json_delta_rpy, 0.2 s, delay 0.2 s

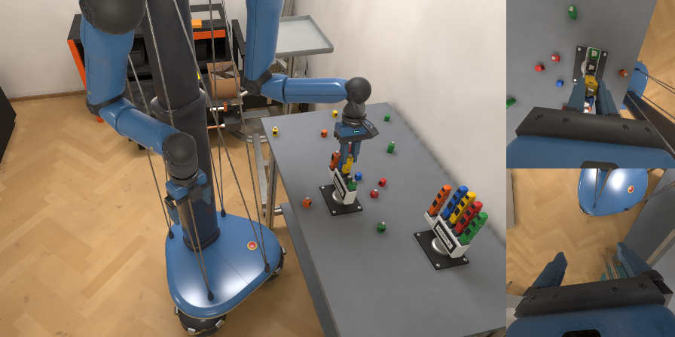R 210 -206 989, 0 0 -100, 0 100 0, 94. L 380 277 985, 18 -10 -98, -51 -86 0, 23. Base. Camera 762 -500 1770, -50 48 -72, 68 73 1

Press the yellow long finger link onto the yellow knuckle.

{"left": {"position": {"x": -0.8, "y": 1.5, "z": -4.2}, "grip": 0.00}}
